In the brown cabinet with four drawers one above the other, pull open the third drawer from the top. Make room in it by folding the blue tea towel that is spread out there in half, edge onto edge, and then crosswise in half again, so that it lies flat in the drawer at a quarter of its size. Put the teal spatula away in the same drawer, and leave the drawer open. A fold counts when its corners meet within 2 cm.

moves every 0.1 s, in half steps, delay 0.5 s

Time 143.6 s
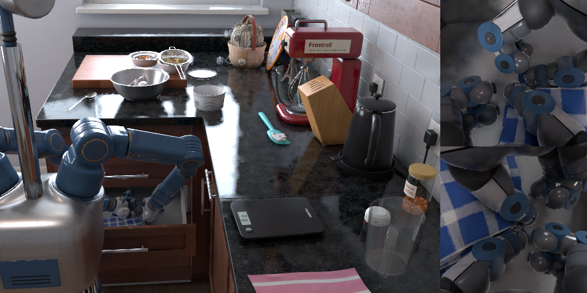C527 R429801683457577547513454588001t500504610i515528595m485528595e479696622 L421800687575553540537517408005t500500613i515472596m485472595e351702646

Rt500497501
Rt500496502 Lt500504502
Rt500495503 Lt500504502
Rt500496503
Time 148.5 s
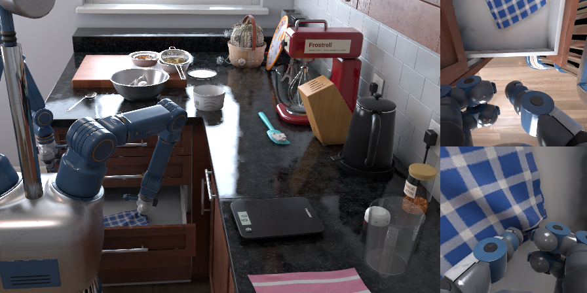C527 R426796682472590534499464593006t500499614i515528595m485528595e461674650 L348732656505600503512502401007t500502615i515472596m485472595e326607631

R521492488
hold
R500500500
hold
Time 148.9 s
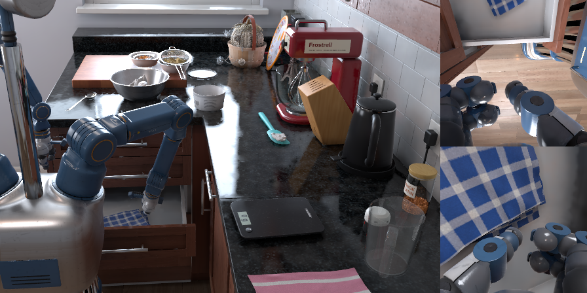C527 R433791678472590534499464593006t500499614i515528595m485528595e466670646 L344728655500600500511500401007t500502615i515472596m485472595e323604628

R501496498499500497500
R505482491497500491500
R512466483497498482500
R521452479494500477500
R528444477493502475500
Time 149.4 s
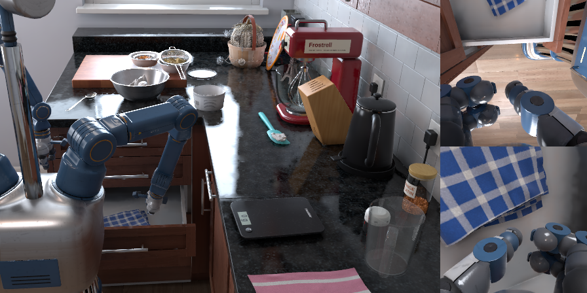C527 R436790676472590534499464593006t500499614i515528595m485528595e470668641 L344728655500600500511500401007t500502615i515472596m485472595e323604628

R534438479494506473500
R538438480493508475500
R532448485494506479500
R523464488496504486500
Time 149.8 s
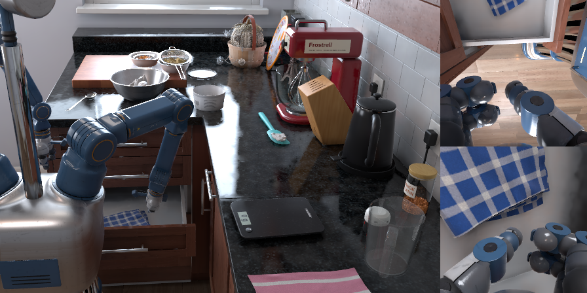C527 R437786674478592533496466594006t500499614i515528595m485528595e465661646 L345728655500600500511500401007t500502615i515472596m485472595e323604628

R512482495498504493500
R503494499
hold
hold
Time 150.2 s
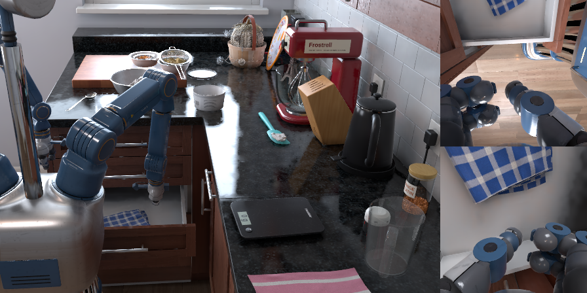C527 R444773669497596528494472596006t500499614i515528595m485528595e451644652 L344728655500600500511500401007t500502615i515472596m485472595e323604628

hold
Rt500490505i500503507m500503507
Rt500467510i500515520m500514520
Rt500448507i500532523m500532523
